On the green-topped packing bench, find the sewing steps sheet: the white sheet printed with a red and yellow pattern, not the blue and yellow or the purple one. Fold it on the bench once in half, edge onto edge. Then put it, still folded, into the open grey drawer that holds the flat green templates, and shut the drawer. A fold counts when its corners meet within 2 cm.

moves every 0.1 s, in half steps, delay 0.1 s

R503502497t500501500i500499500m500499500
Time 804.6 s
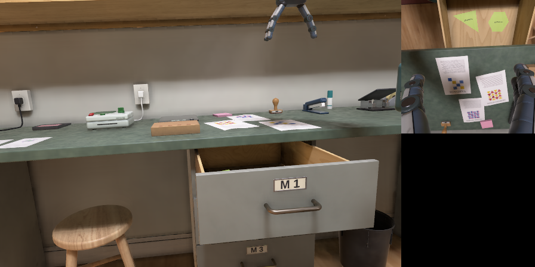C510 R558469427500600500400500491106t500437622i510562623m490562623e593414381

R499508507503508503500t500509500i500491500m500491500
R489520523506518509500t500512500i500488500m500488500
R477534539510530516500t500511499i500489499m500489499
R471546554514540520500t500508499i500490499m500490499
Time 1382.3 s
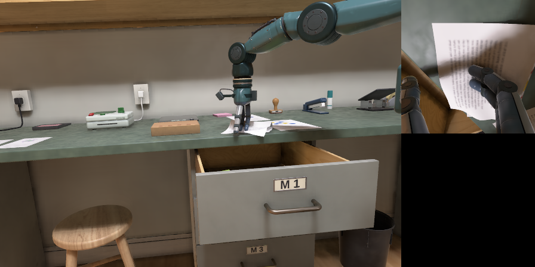C510 R528535448498600501543500590064t500429618i510507623m490507623e570469408

hold
hold
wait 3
R501504499
hold
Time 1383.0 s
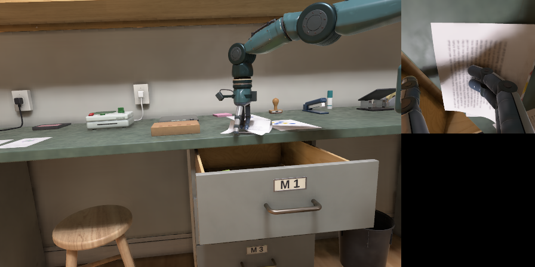C510 R528535449499600501542500591064t500429618i510506623m490506623e570470408

hold
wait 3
R503504494500494500500
R503504492503488500500
R504504490504482499500
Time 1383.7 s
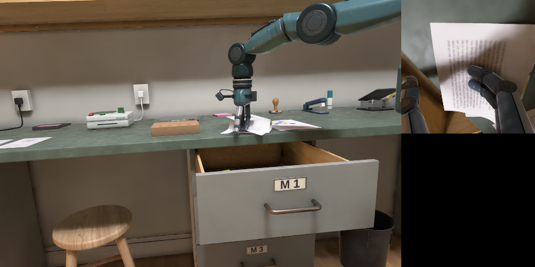C510 R528535448499600501541500591063t500429618i510506623m490506622e570470408

R507504487504478499500
R507504487504476499500
R509504489504476499500
R507504490504476499500
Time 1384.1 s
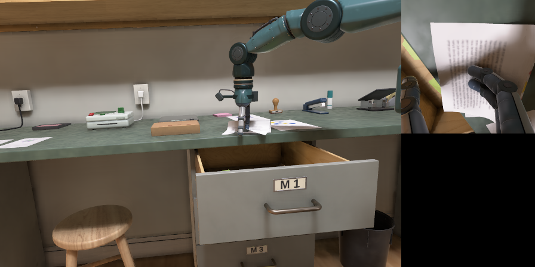C510 R528535447499600504526496596063t500429618i510506623m490506622e572468407

R506504489504478499500
R507504487503478497500
R509504489503476497500
R507504490504476499500e510500493
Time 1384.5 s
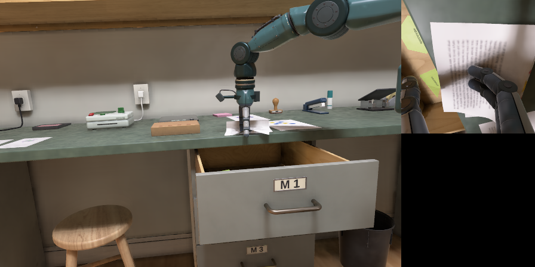C510 R529535445499600507510493599063t500429618i510506623m490506622e574466405

R507504490504476499500
R507504490503480500500
R506504492501486499500
hold
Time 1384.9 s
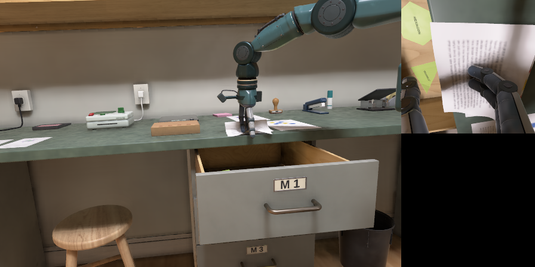C510 R530535443498599510492489599064t500429618i510507623m490506623e576466404

hold
hold
R503504494507500501500
R504504490516500501500
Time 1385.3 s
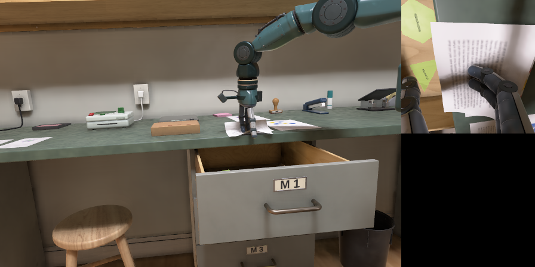C510 R530535443499599511490489599064t500429618i510507623m490506623e576466403

R504504487524500502500
R504506487528500503500
R504506484530500504500
R504506484531502503500
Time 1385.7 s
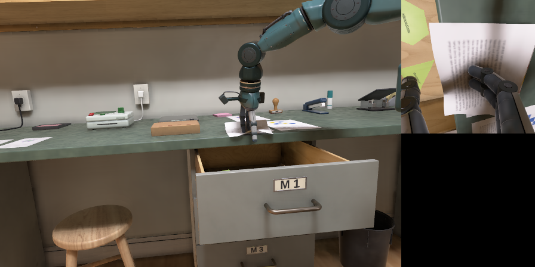C510 R531535441497595530490470595064t500428618i510507623m490507623e581465396

R504506484533502504500
R503506486533500504500
R504506487531500503500
R504504487531502503500
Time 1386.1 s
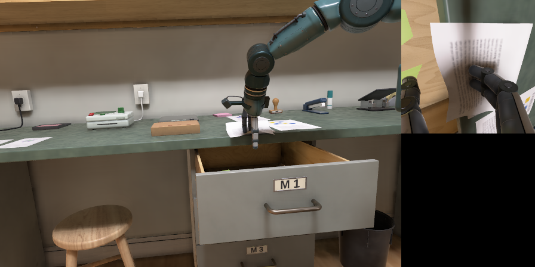C510 R531536439494585552492448585065t500428618i510508623m490508623e584468387

R503504486533502504500
R501504487533500504500
R503504489531500503500
R503504489531500503500
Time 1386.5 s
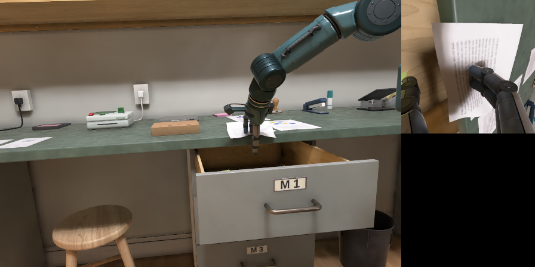C510 R531536437493572569494431572065t500428618i510507623m490507623e585473381

R503506489533502504500
R503506489531502506500e510542473
R501504490524500504500
R503504494518500501500
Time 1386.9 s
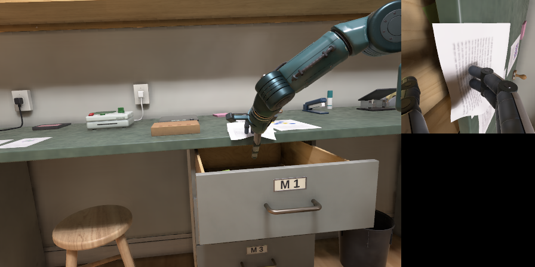C510 R531537435492554584497416554065t500428618i510507623m490507623e586482375

R501502496
R501502499503500500500
hold
hold
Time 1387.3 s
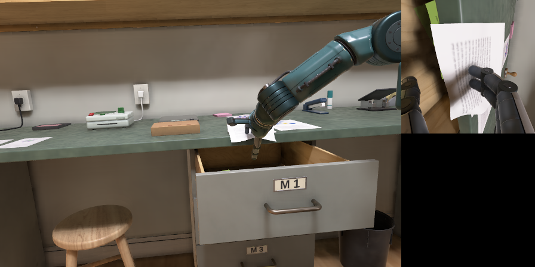C510 R531537434491547588498412547065t500428618i510507623m490507623e587485373

R501500499
hold
Rt500511504
Rt500520507
Rt500533509
Rt500532506
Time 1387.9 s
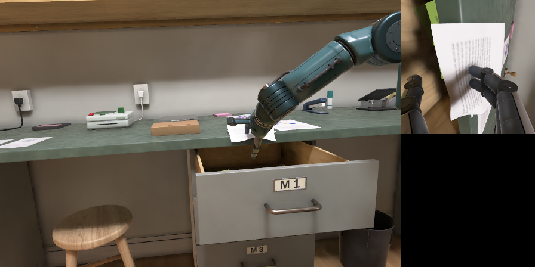C510 R532537434491547588498412547055t500438622i510507623m490507623e587485374

Rt500527501
Rt500518498
Rt500514496
Rt500511496
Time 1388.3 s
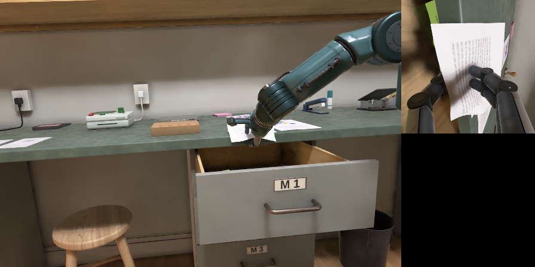C510 R531537434491547588498412547020t500473626i510507623m490507623e587485374

hold
Rt500504498
hold
hold
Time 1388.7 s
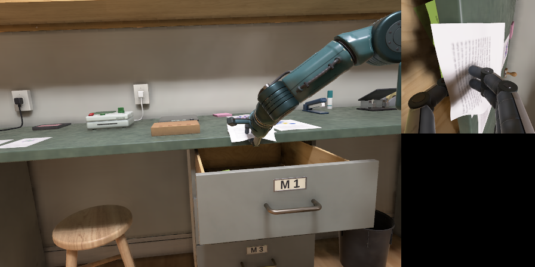C510 R531537434491547588498412547010t500483622i510507623m490507623e587485374

hold
hold
R500502500
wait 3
R501502496
R503502494
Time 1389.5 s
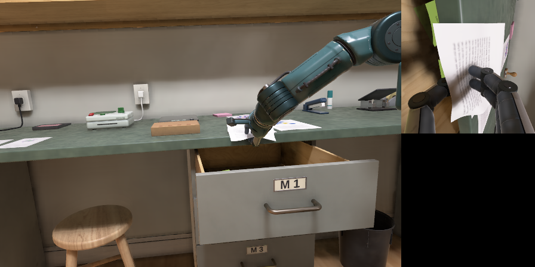C510 R531537434491547588498412547010t500483622i510507623m490507623e586485374

R503500494
R503500494
R501502496
hold
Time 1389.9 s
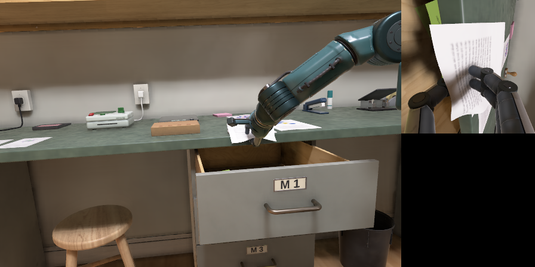C510 R532537433491547588498412547010t500483622i510507623m490507623e587485373

hold
Rt500507500i500497498m500496498
Rt500513499
Ri500497498
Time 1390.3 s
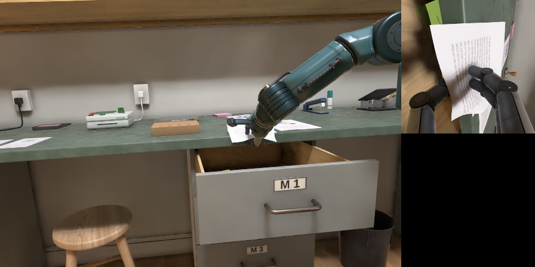C510 R532537433491547588498412547006t500486622i510506623m490506622e587485373

hold
Rt500505498
hold
hold
hold
hold
Rt500505498i500496498m500495498
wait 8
R501496499
R500488500
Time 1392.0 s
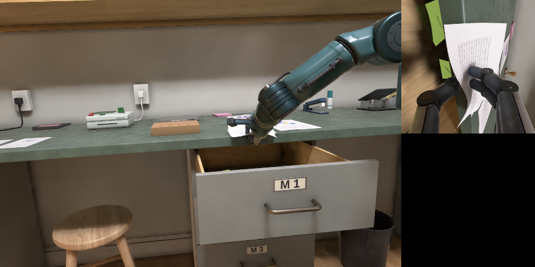C510 R532537433491547588498412547001t500492622i510506622m490507622e587485373

R500482503
R501476504497500500500
R503466508490502499500
R501460513486502497500
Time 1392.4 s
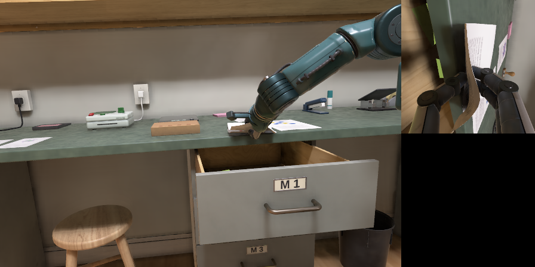C510 R531532434492549587497413549000t500492622i510506622m490506622e587482373

R500462514482502496500
R500464517480500494500
R500468517475498494500
R500472517468496493500
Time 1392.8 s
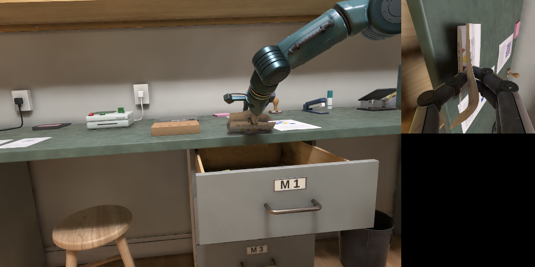C510 R531524438494561579494421561000t500492622i510506622m490506622e587472377

R500474517466494491500
R501474518468494493500
R500476517468494493500
R500478517469490491500
